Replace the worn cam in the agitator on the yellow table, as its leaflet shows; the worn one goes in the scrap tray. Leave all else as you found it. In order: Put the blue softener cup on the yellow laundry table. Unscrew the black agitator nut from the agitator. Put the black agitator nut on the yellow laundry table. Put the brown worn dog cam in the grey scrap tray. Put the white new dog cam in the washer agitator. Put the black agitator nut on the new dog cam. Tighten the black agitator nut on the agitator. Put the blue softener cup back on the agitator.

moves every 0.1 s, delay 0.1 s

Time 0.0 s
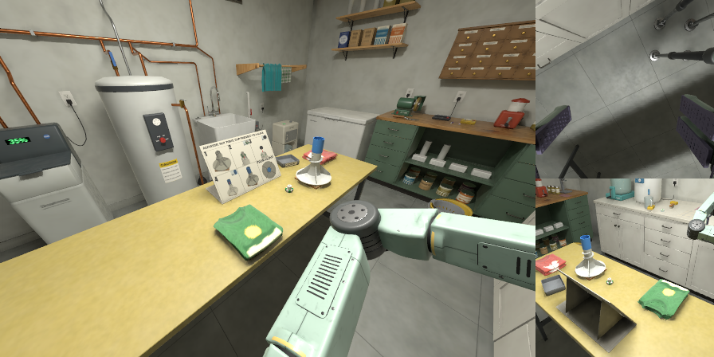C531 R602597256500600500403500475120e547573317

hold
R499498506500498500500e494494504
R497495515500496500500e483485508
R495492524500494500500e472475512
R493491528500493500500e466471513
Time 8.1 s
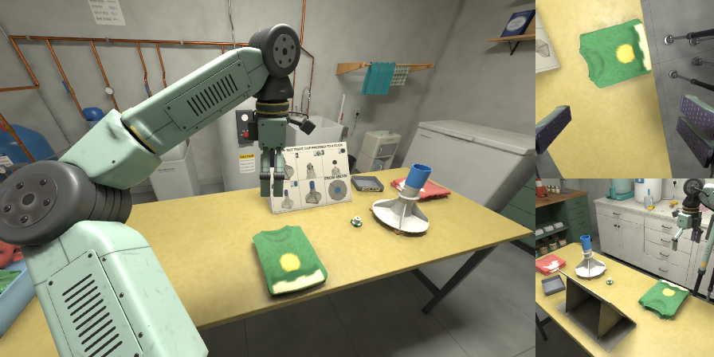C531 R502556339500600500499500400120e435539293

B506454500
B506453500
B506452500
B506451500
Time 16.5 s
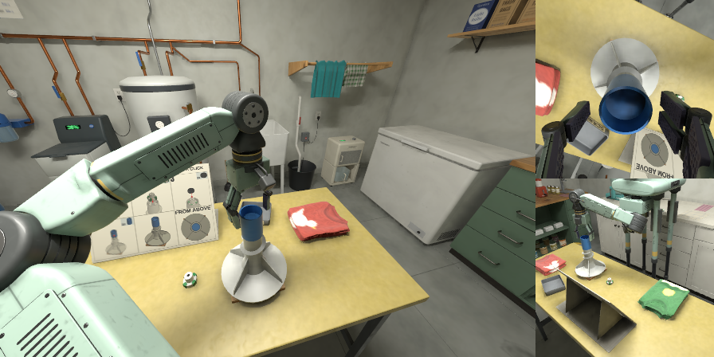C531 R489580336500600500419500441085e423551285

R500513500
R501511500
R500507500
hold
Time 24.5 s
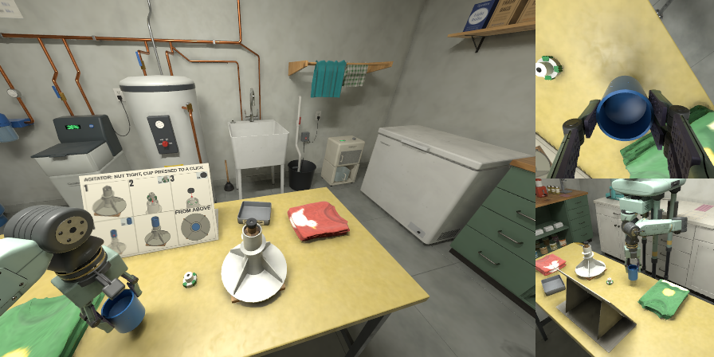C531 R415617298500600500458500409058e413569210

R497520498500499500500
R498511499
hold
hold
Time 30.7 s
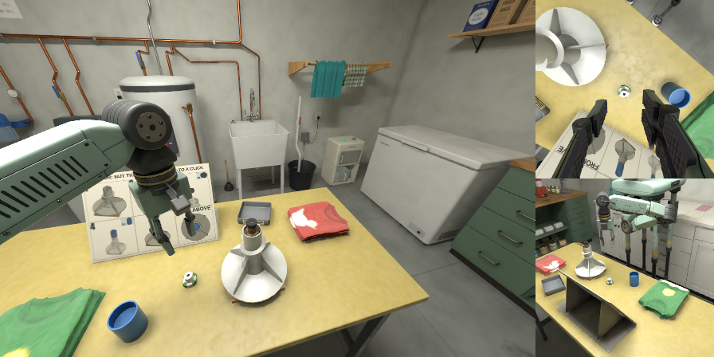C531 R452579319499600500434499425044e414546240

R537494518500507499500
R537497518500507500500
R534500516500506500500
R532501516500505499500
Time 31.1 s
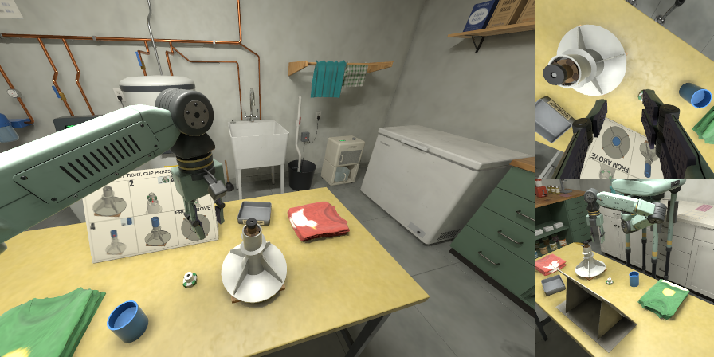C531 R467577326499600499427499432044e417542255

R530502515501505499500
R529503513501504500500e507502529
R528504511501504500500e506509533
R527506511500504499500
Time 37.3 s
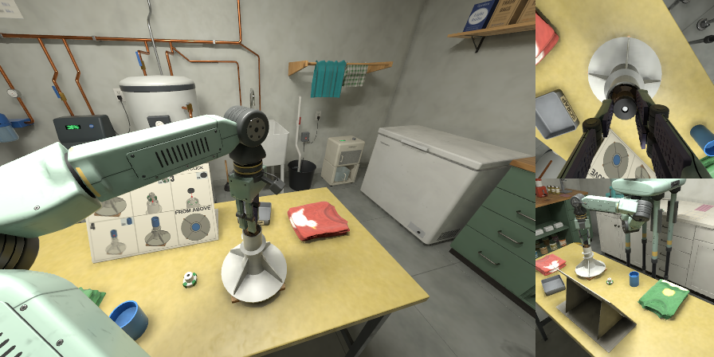C531 R489586336500600500459500409028e425537273

R500500500500484500500
R500500500500500500500
hold
hold
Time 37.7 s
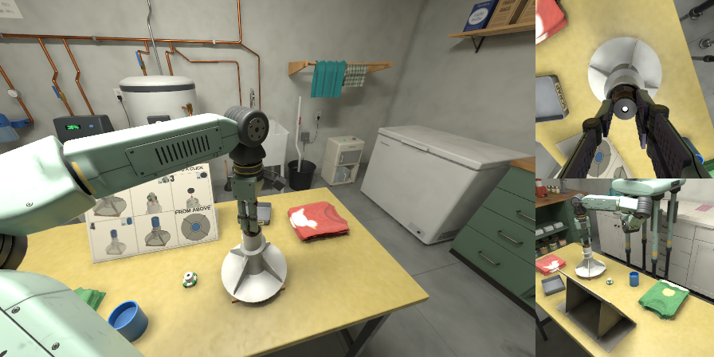C531 R489586336500600500475500403028e426535272

hold
hold
R500500500500500500516
hold
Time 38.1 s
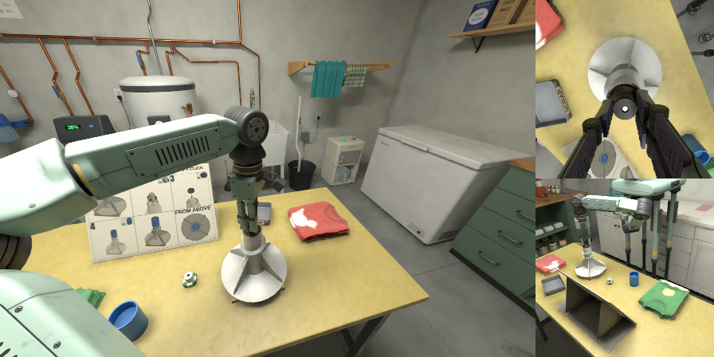C531 R489586336500600500471500404028e426535272

hold
hold
hold
hold
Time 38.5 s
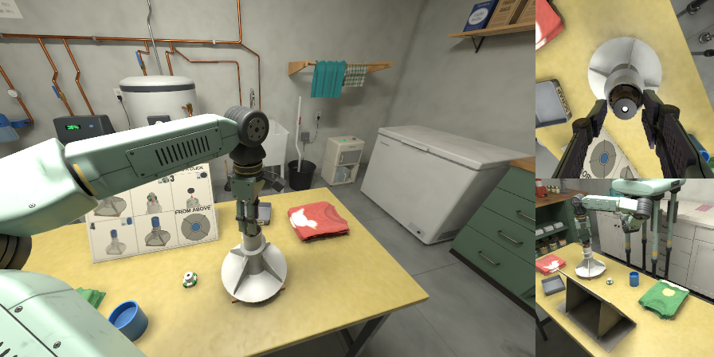C531 R489586336500600500471500404044e426535272

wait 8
Re499503502
Re493516510
Re489529519
Re489537524
Re492538525
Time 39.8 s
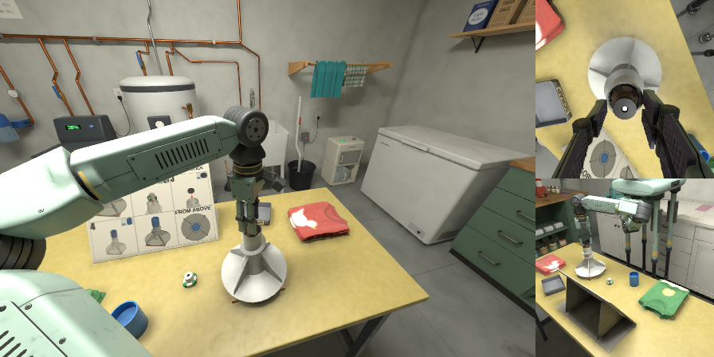C531 R489586336500600500471500404044e424541276

Re495539525
Re498538526
Re501537525
Re503532522
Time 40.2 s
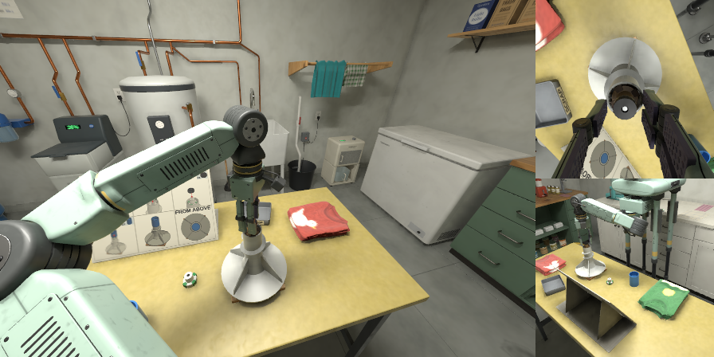C531 R489585336500600500471500404044e421557286

hold
hold
hold
R500500500500502500500
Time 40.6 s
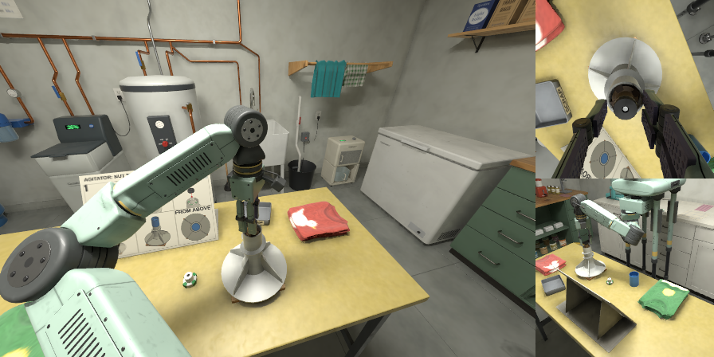C531 R489586336500600500471500404044e422565292

R500500500500510500500
R500500500500519500500
R500500500500524500500
R500500500500524500500
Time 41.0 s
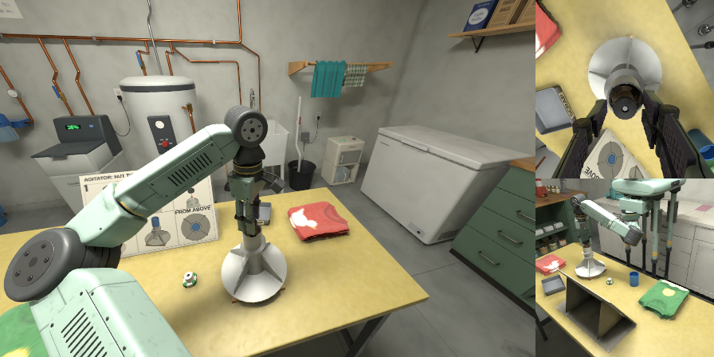C531 R489585336500600500458500409044e422567293

R500500499500524500500
R500500499500525500500
R500500500500525500500
R500500500500525500500
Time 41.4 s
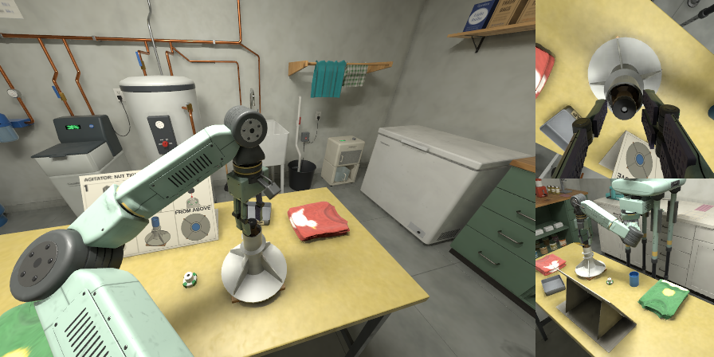C531 R489586336500600500430500429044e422568293

R500500500500524500500
R501500500500525501500
R501500500500525501500
R500500500500524500500
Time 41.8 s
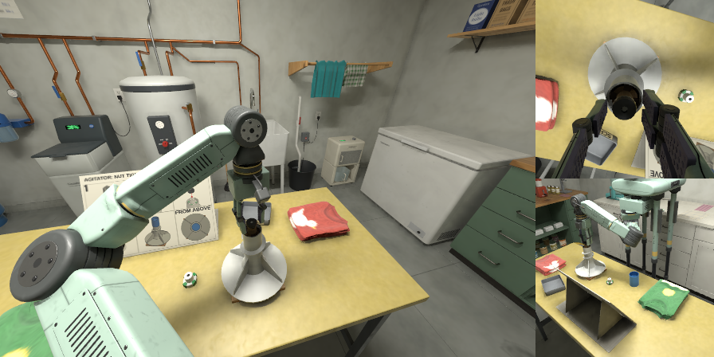C531 R488586336500600500410500457044e422567293

R500500500500515500500
hold
R500500500
hold
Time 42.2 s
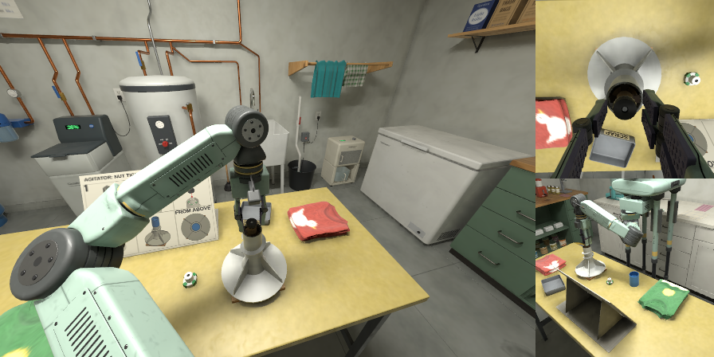C531 R489586336499600500402499479044e422567293

hold
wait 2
R500500500500500500460
R500500500500500500460
R500500500500500500460
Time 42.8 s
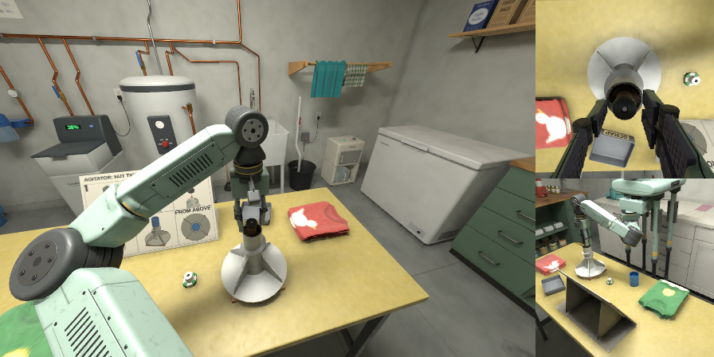C531 R488586336499600500402499479041e422567293

R500500500500500500463
hold
hold
hold
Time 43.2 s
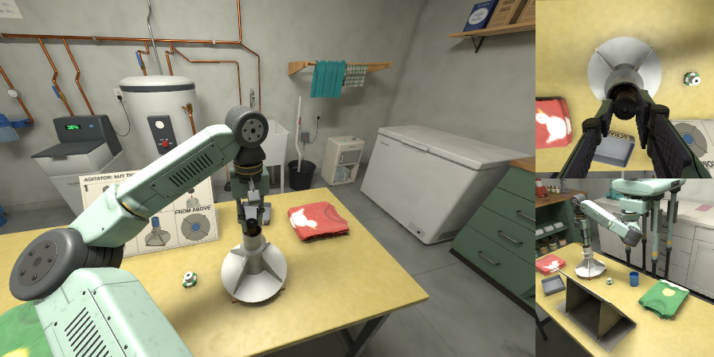C531 R489586336499600500402499479028e422567293

hold
hold
hold
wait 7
R500500500
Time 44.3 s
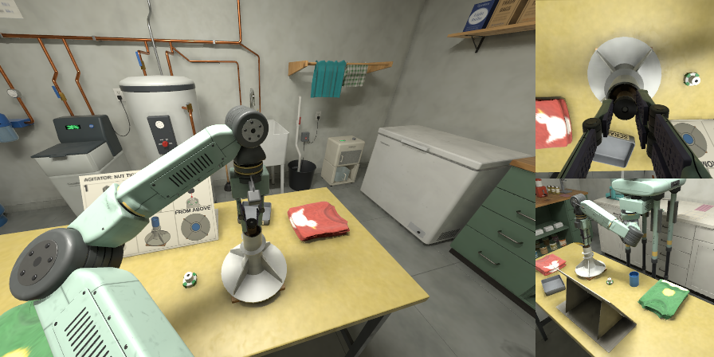C531 R489586336499600500402499479028e422567293

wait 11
R500500500500492500500
R500500500500477500500
R500500500500465499500
R500500501500460499500
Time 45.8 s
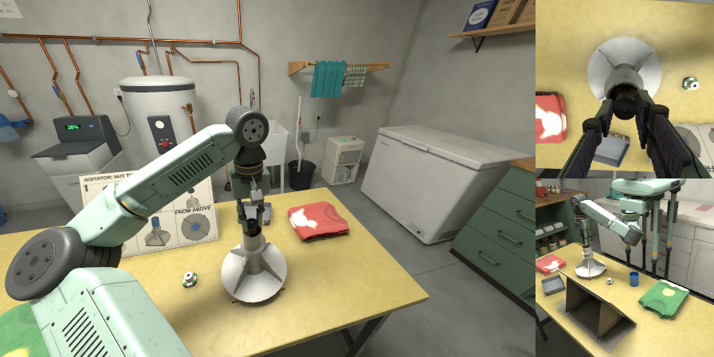C531 R489586336499600500406499466028e422565292

R500500501500461500500
R500500500500460500500
R500500500500460500500
R500500500500460500500
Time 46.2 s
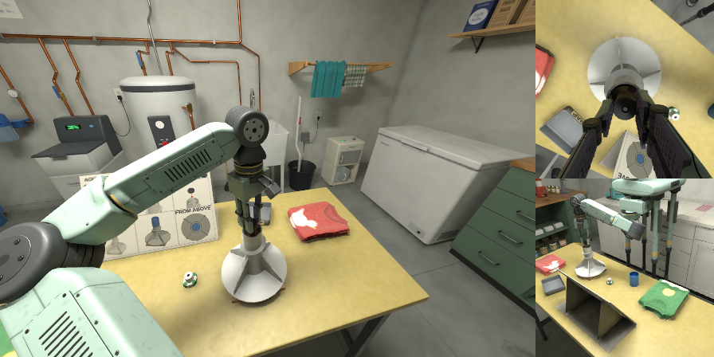C531 R489586336500600499438499421028e421558288

R500500500501461500500
R500500500501460500500
R500500500501460500500
R500500500501460500500
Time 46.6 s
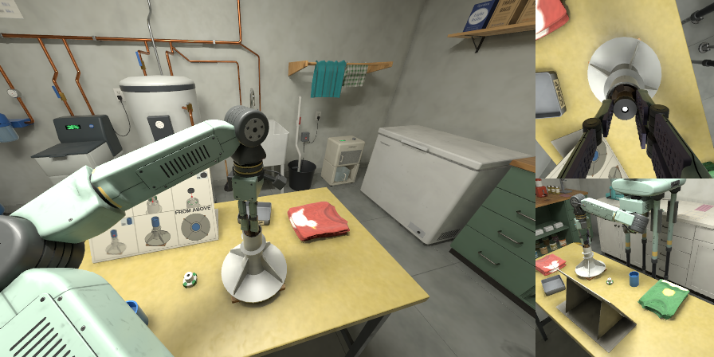C531 R489586336500600499489499401028e422551283

R500500500501461500500
R500500500501461500500
R500500500501461500500
R500500500501461500500
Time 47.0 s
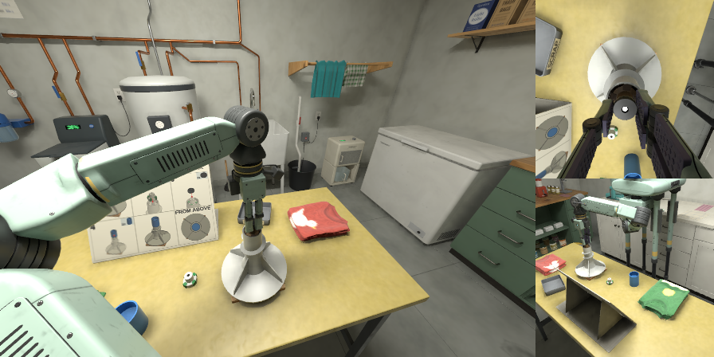C531 R489586336500600500544499410028e423543277

R500500500501460500500
R500500500501460500500
R500500500500500500500
hold
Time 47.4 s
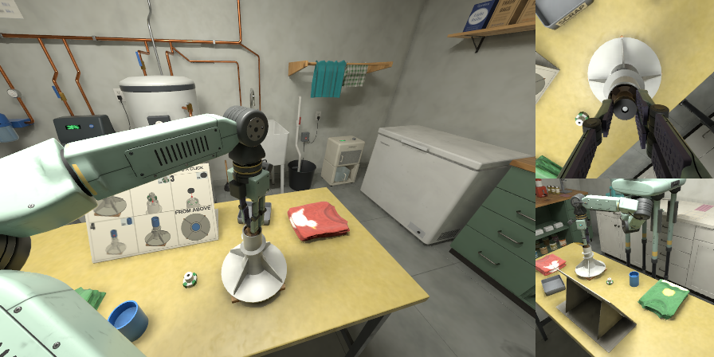C531 R489586336501600500585500448028e426534272

hold
hold
hold
R500500500500500500516
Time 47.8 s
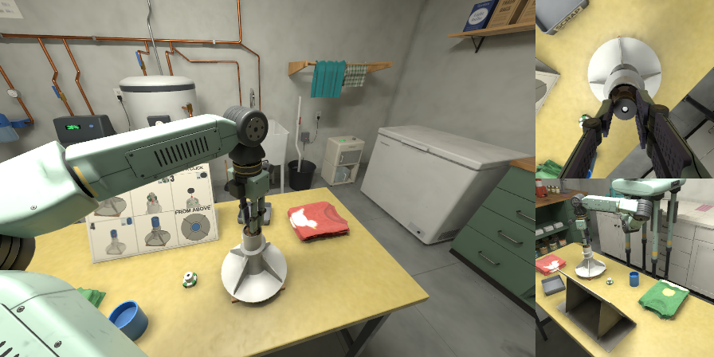C531 R489586336501600500577500436028e425537273

hold
hold
hold
hold
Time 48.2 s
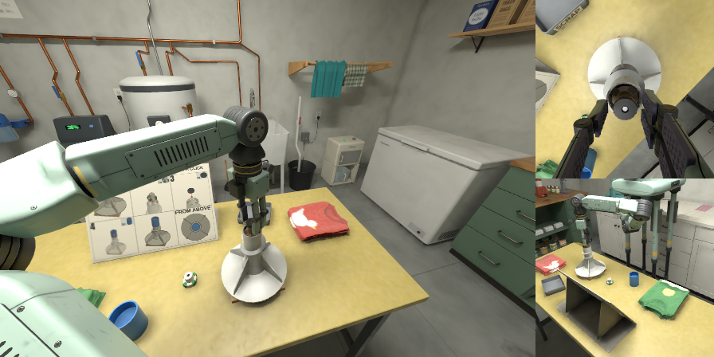C531 R489585336501600500577500437045e425537273

hold
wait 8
Re499503502
Re494517511
Re490531520
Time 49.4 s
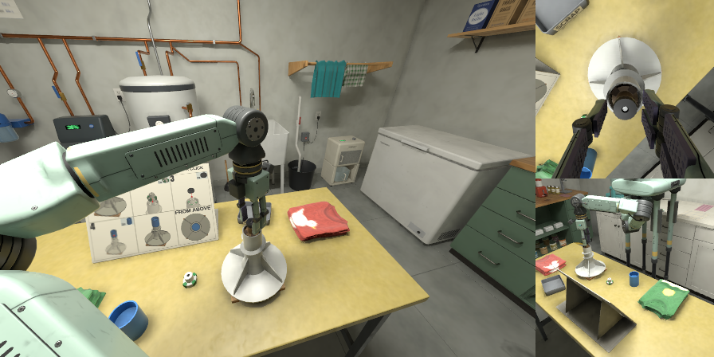C531 R489585336501600500577500437044e425537273

Re490538525
Re493539526
Re496540527
Re500540527
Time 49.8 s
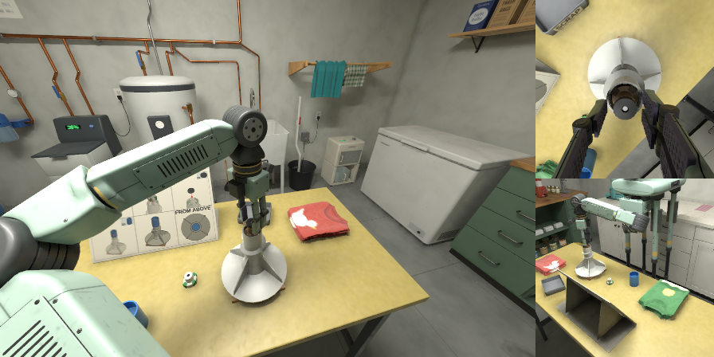C531 R489585336501600500577499436044e421551282

Re503536524
Re503526518
hold
hold
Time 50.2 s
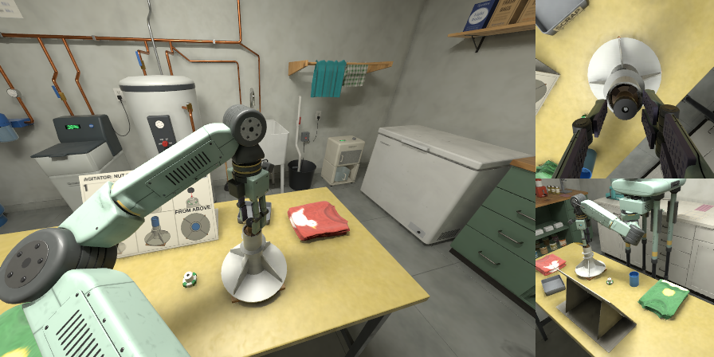C531 R489585336501600500577499436044e422565291

hold
hold
R500500500500504500500
R500500500500514500500
R500500500500524500500
